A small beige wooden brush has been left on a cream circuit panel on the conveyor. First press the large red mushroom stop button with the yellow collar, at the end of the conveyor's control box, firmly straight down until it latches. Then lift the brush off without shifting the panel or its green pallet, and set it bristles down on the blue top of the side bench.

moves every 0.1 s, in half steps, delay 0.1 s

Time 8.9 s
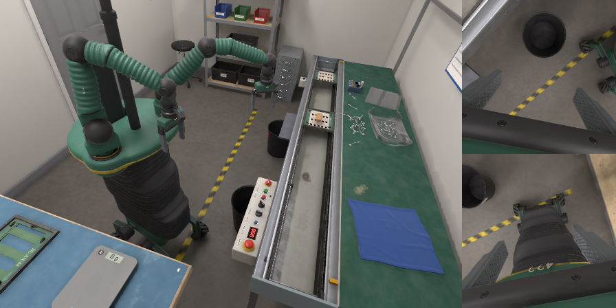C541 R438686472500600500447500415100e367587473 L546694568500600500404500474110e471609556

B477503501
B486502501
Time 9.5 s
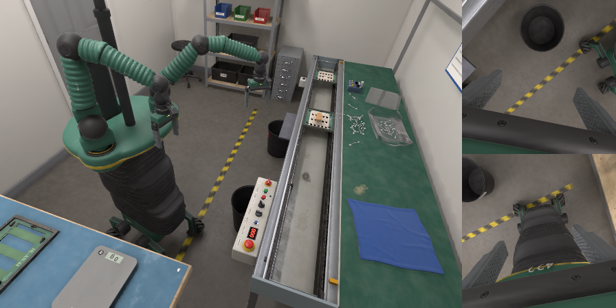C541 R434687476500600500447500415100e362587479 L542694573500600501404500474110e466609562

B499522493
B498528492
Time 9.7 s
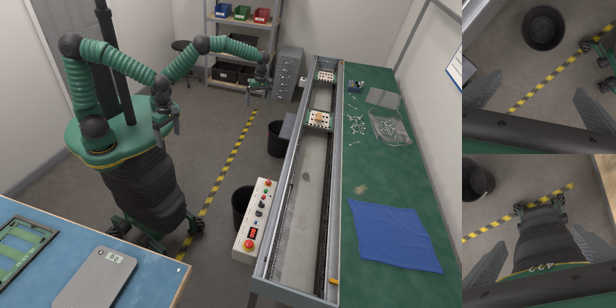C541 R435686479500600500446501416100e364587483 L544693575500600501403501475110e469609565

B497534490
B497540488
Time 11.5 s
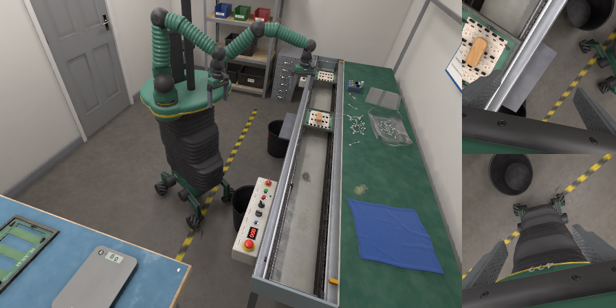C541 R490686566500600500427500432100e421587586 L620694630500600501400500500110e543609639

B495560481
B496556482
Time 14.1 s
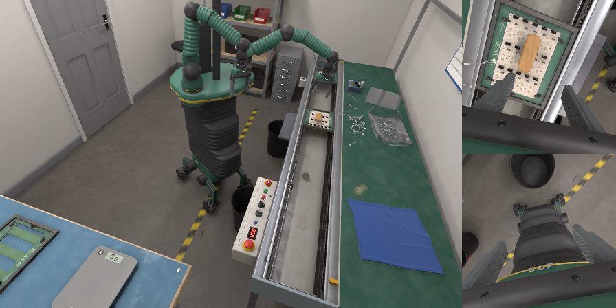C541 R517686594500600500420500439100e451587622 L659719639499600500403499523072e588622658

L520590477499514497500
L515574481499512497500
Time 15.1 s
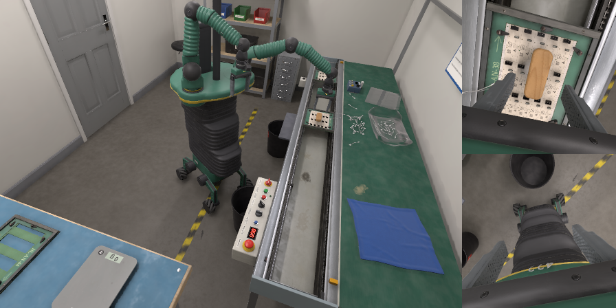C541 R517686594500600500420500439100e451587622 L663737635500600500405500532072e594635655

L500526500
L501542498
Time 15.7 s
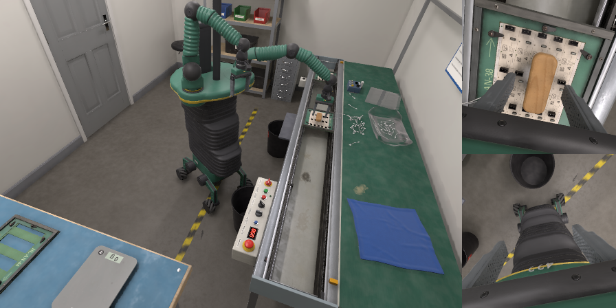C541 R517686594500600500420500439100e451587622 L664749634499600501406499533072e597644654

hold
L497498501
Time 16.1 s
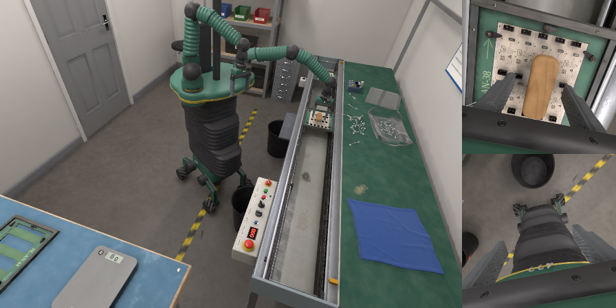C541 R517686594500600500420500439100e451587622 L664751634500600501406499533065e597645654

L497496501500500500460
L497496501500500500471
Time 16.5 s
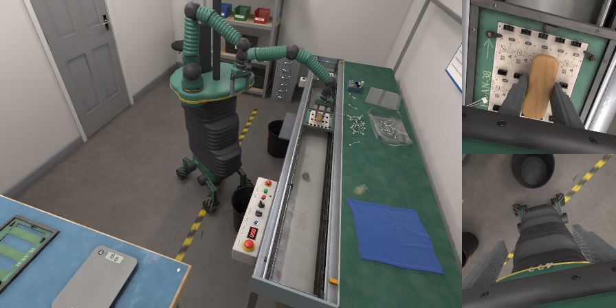C541 R517686594500600500420500439100e451587622 L664751634500600500406499533035e598645654

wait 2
L497478498
L497456498
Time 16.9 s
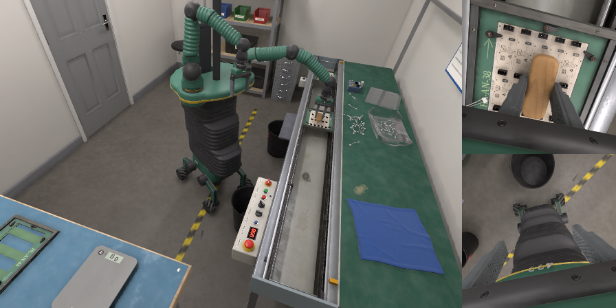C541 R517686594500600500420500439100e451587622 L664750634500600500406500533035e597644654

L496430500
L494410503
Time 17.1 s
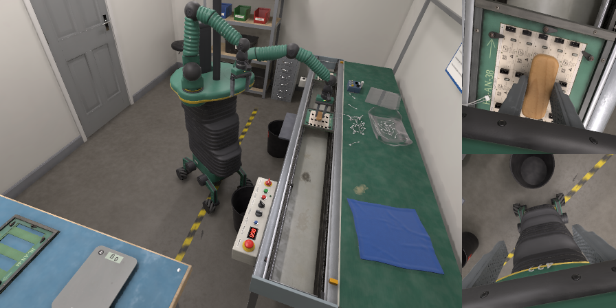C541 R517686594500600500420500439100e451587622 L664745634500600500406500533035e596640655

L491394504
L487386502
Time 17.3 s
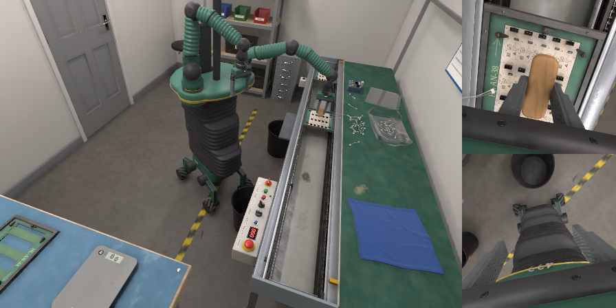C541 R517686594500600500420500439100e451587622 L663736634500600500406500533035e594633655

L486382501
L483382502
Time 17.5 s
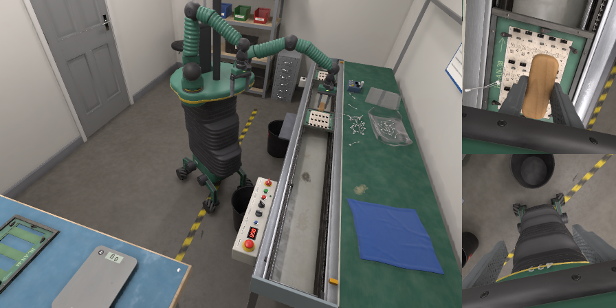C541 R517686594500600500420500439100e451587622 L662724634500600500406500533035e590627656

L480382503
L476382503
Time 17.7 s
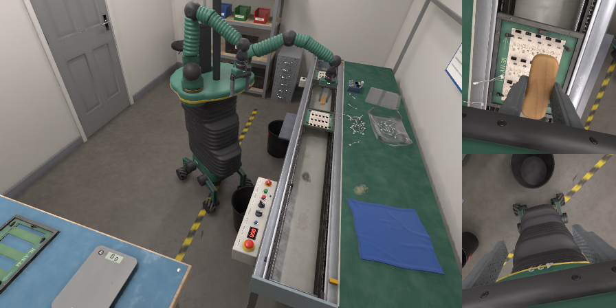C541 R517686594500600500420500439100e451587622 L661712634500600500406500533035e587621657

L474384502
L474392502
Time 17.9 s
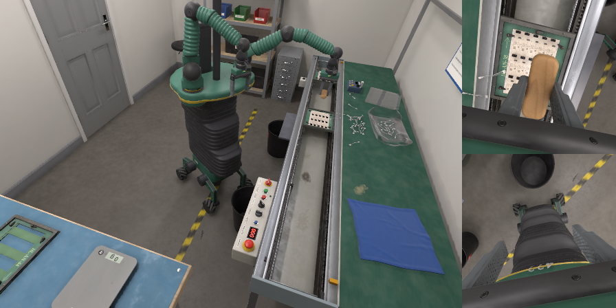C541 R517686594500600500420500439100e451587622 L658700634500600500406500533035e583616658

L477414501
L481440501
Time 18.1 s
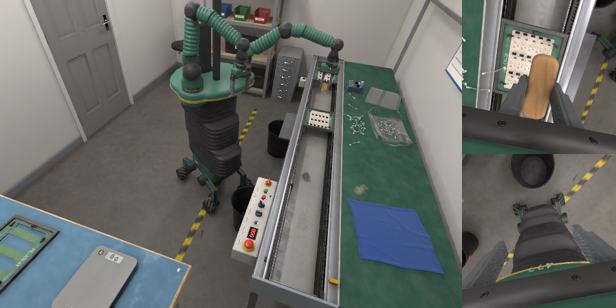C541 R517686594500600500420500439100e451587622 L656689635500600500406500533035e581613658

L488468500
L496486500
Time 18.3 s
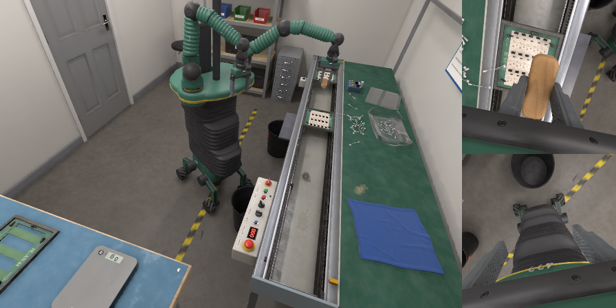C541 R517686594500600500420500439100e451587622 L655684635500600500406500533035e580612658

hold
hold
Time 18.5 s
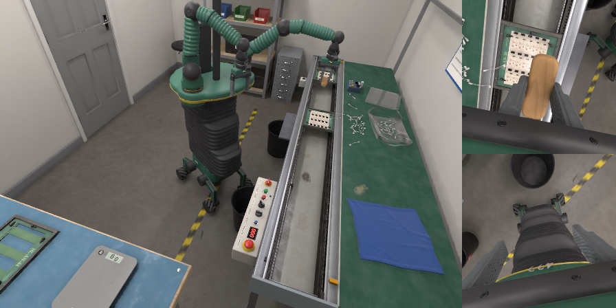C541 R517686594500600500420500439100e451587622 L655684634500600500406499533035e580612658

B500499499
B500493492
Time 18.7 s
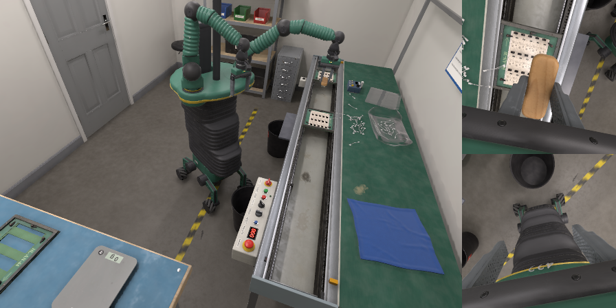C541 R517686594500600500420500439100e450587622 L655684634499600500406499533035e580612658

B499481480
B498467466
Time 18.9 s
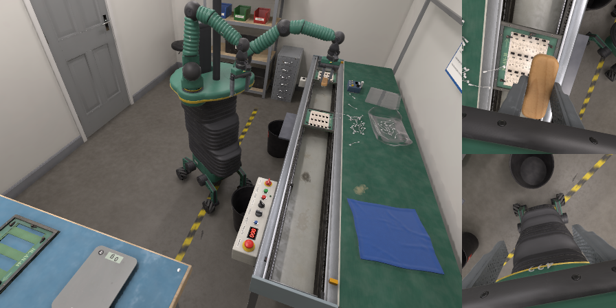C541 R515686593500600499419499441100e447587621 L654685631499600500406499535035e577612653

B497455453
B495446443
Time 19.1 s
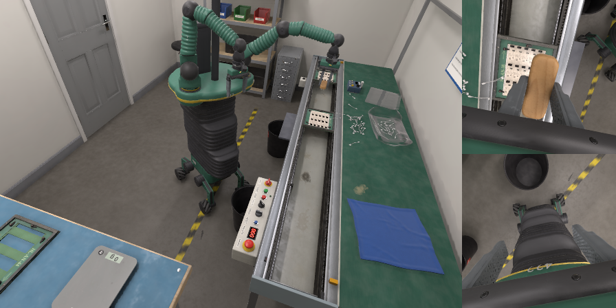C541 R506686587499600499416499446100e436587618 L646685616498600500408499540035e568611641

B494441437
B495440435
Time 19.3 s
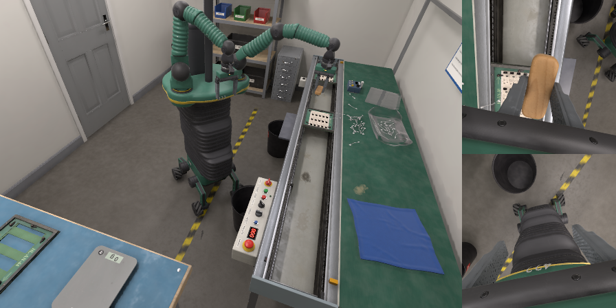C541 R487687576500600500411500454100e422587616 L629684593499600500413499548035e555611625

B495442437
B495447443
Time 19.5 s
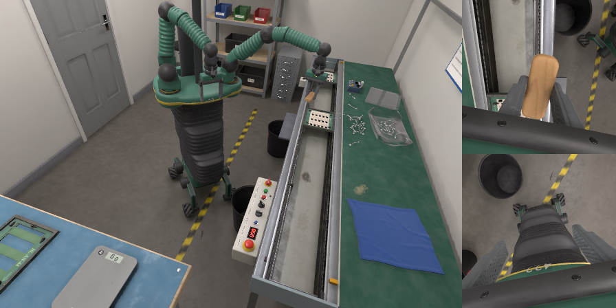C541 R467687568501600500407501463100e407587613 L610683570500600501418500557035e541611610

B496455451
B497465462
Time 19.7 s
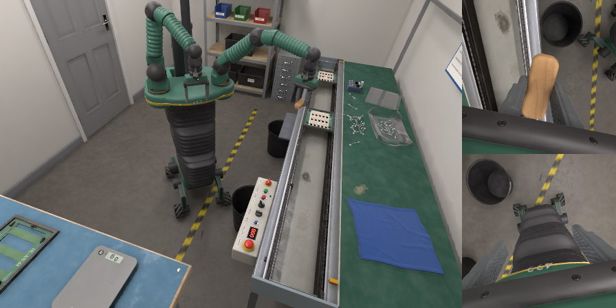C541 R450687563501600500404501471100e396587613 L593683553500600501423500563035e530612600

B498478476
B500491490
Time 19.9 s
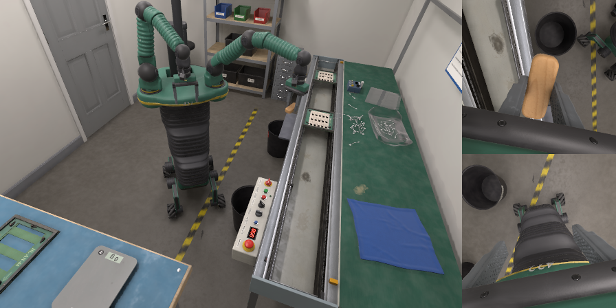C541 R439686561501600500403501475100e390587613 L581683544500600501426500567035e523612595

B505498493
B511497487
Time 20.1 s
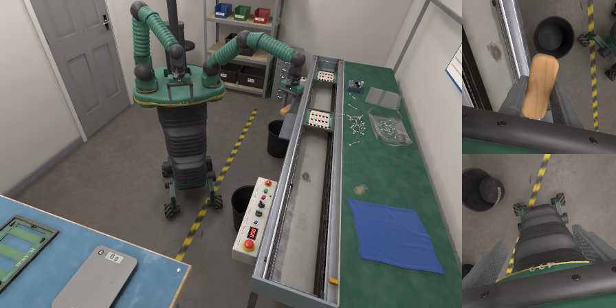C541 R438686560501600500403501477100e389587612 L580683541500600500427500568035e523612593

B518494478
L490494492 B524491469
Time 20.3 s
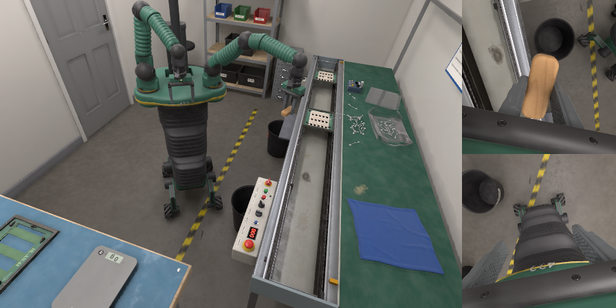C541 R438686558500600499402499479100e388587609 L580684536499600500428499570035e521612586

B531489461
B537487453
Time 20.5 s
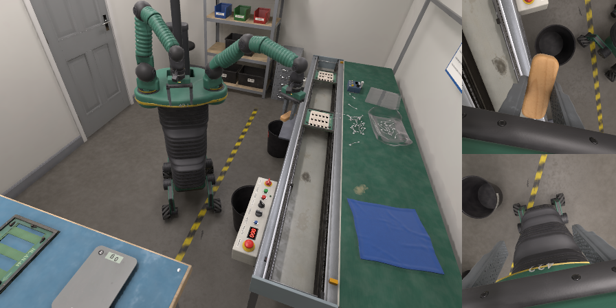C541 R434686551500600500401499484100e386587605 L574684522499600500432499574035e517612574

L491494500501500498500 B543485445
L497498501 B547483438
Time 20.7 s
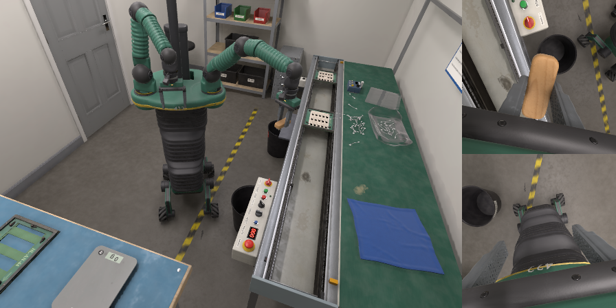C541 R425686541500600500400500492100e383587599 L562683501500600500438500579035e510612557

B551481432
B555480428
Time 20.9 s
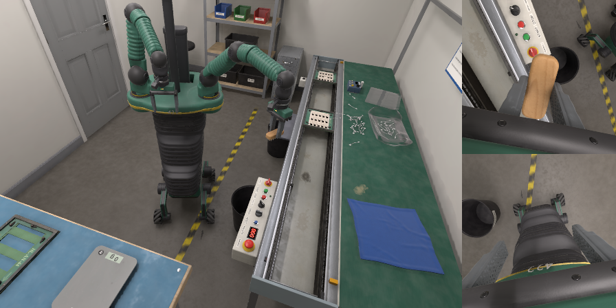C541 R415686530500600500400500502100e379587591 L548684477500600501446499584035e501612536

B558478424
B560477421
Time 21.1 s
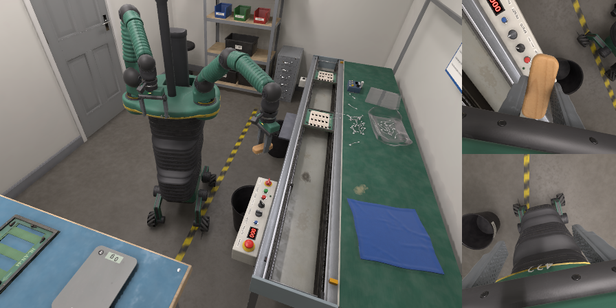C541 R403686519500600500401500513100e373587584 L529684451500600501456499590035e488612515

B561476419
B562476419
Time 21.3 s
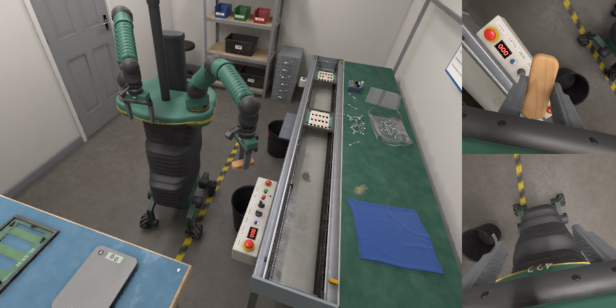C541 R387686508500600500403500525100e366587577 L504684425500600501468499595035e471611494

B561477420
B560477421
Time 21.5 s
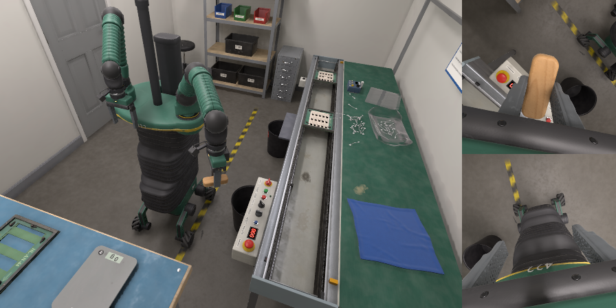C541 R370687499500600500407500537100e357587570 L475684403500600501479499598035e452611475

B558478423
B555479427
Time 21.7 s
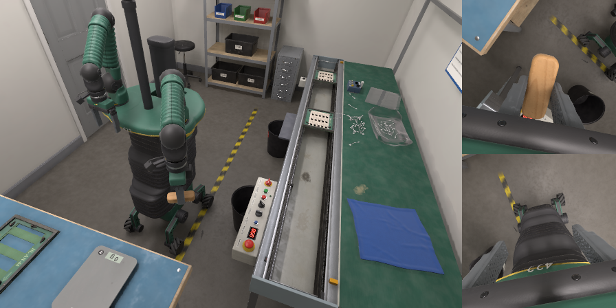C541 R353687493500600500412500548100e349587565 L446684384500600501491499600035e431611459

B552481432
B548482438
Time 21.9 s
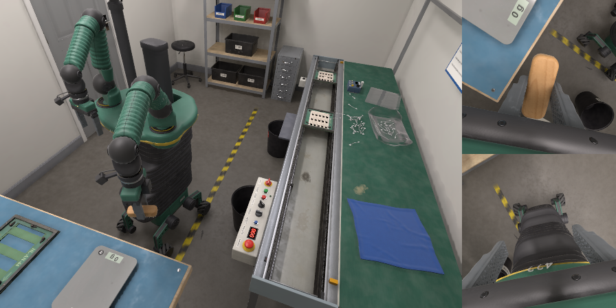C541 R336687489500600500418500557100e341587561 L417684371501600501502499600035e412611447

B543484444
B537486451
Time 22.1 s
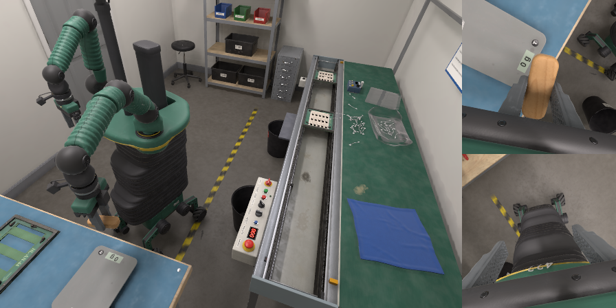C541 R319687487500600500425500566100e334587559 L386684361501600501514499599035e394611439

B531489458
B525492467
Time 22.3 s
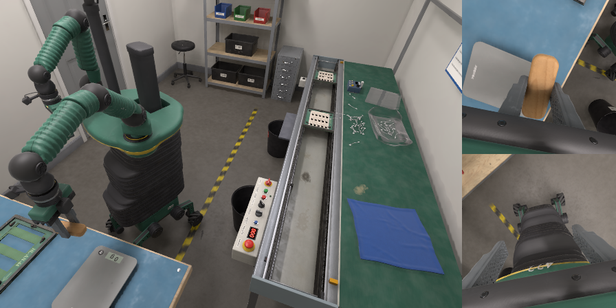C541 R311687487500600500428500570100e328587557 L371684357501600501519499598035e381612434

B519494476
B512496485
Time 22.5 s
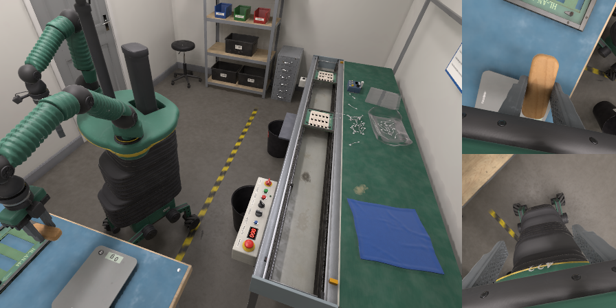C541 R303687487500600500432500574100e325587556 L356684354501600500524499597035e373612431

hold
hold
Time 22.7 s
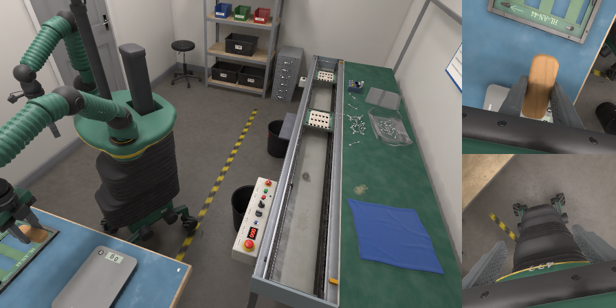C541 R301687487500600500433500574100e324587556 L353684354501600501525499597035e371612430

hold
L503516504
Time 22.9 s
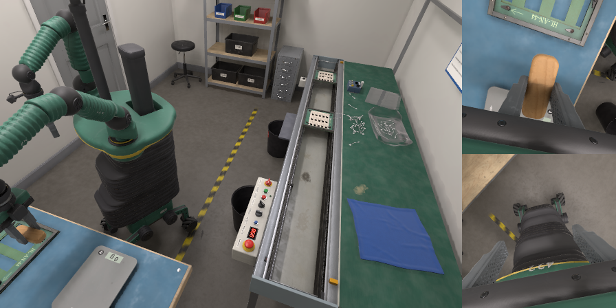C541 R302686487500600500433500574100e324587556 L354684354501600500525499597035e371612430

L498540503
L499566502
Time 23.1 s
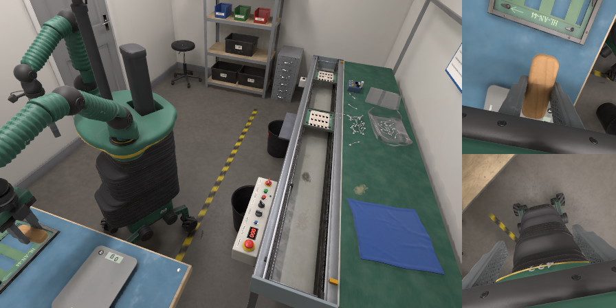C541 R302686487500600500433500574100e324587556 L354687354500600501525499597035e371612430

L503580502
L510586503497500501500
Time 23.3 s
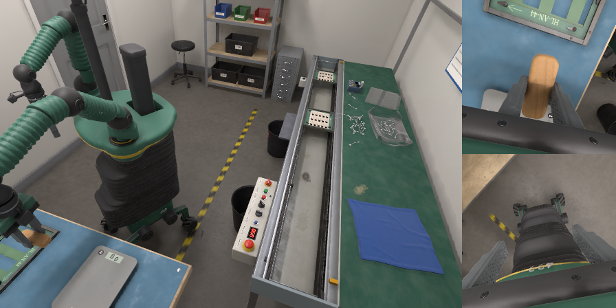C541 R302686487500600500433500574100e324587556 L354695354501600501525499597035e371613429

L510582506
L507564504
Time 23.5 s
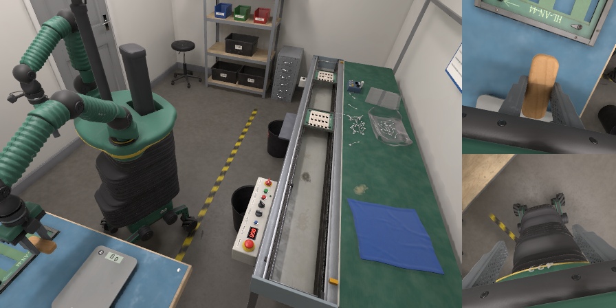C541 R302686487500600500433500574100e324587556 L355704354500600500525500597035e372615427

L503544504
L503522504
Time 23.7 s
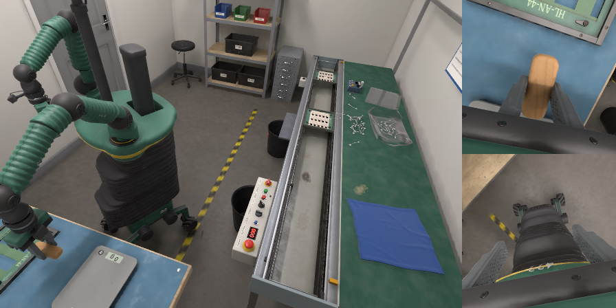C541 R302686487500600500433500574100e324587556 L356712354500600500525500597035e372616426

hold
hold
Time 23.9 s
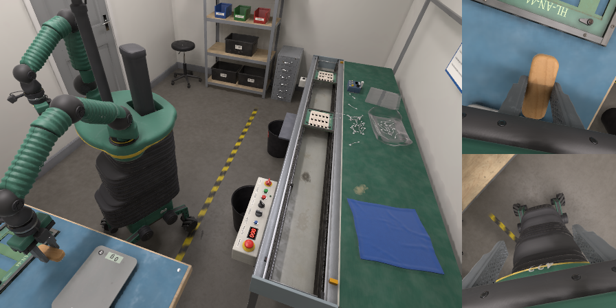C541 R302686487500600500433500574100e324587556 L356713354500600500525500597035e372617426

hold
hold
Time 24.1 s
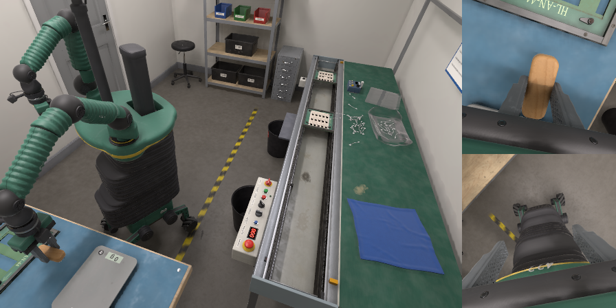C541 R302686487500600500433500574100e324587556 L356713354500600500525500597035e372616426

hold
L496496503
hold
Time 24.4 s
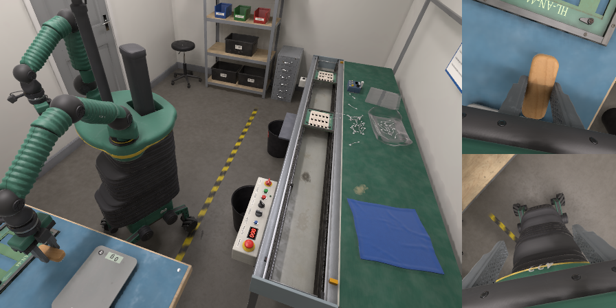C541 R302686487500600500433500574100e324587556 L356713354500600500525500597035e372617426

L498494503
hold
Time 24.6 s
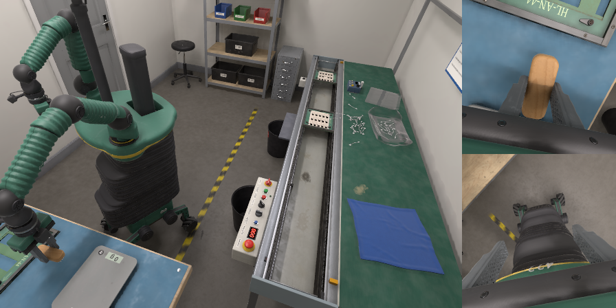C541 R302686487500600500433500574100e324587556 L355713354500600500525500597035e371617426

hold
hold
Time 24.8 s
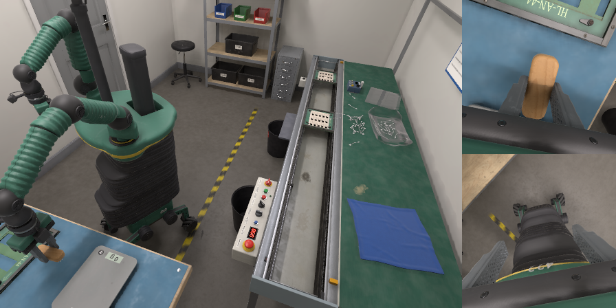C541 R302686487500600500433500574100e324587556 L355713354500600500525500597035e371617426

L499518502
L499538502
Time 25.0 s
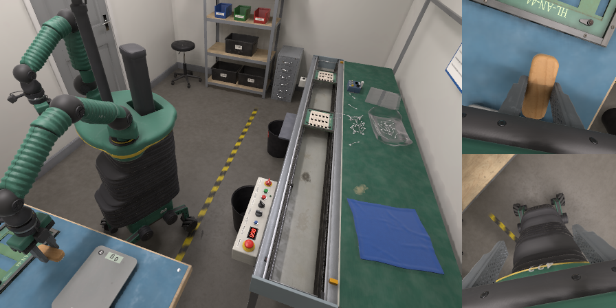C541 R302686487500600500433500574100e324587556 L355714354500600500525500597035e371617426

L501544503
L501536503
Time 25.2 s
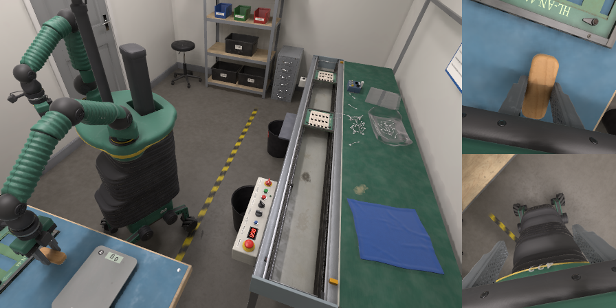C541 R302686487500600500433500574100e324587556 L355720354500600500525500597035e371619424

L501528503
L498518503499500502500
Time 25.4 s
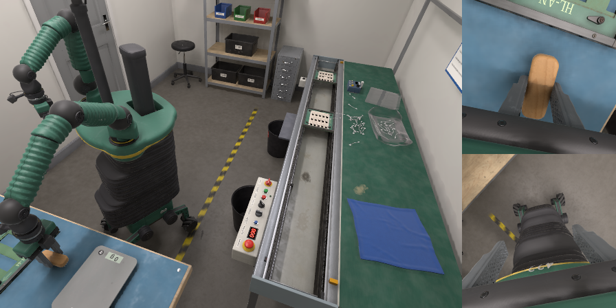C541 R302686487500600500433500574100e324587556 L355723354500600500525500597035e371621423

L498506503
hold
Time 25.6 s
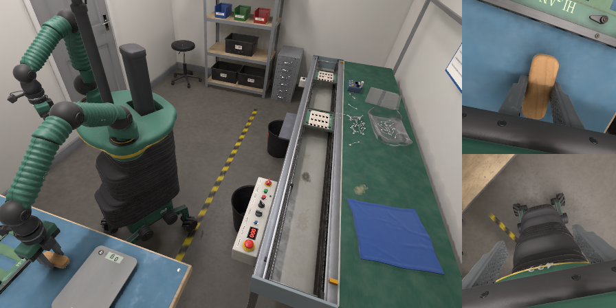C541 R302686488500600500433500574100e324587556 L355724354500600499525501597035e371621423

hold
hold
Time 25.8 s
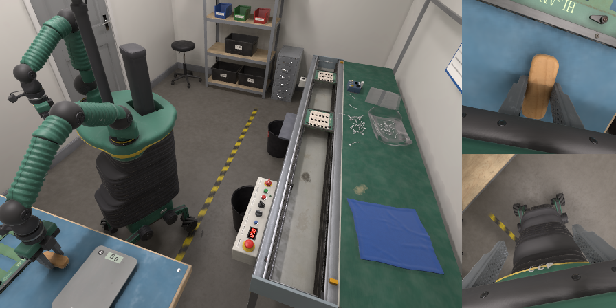C541 R302686488500600500433500574100e324587556 L355724354500600500525500597035e371621423

L498504503502500501531
hold
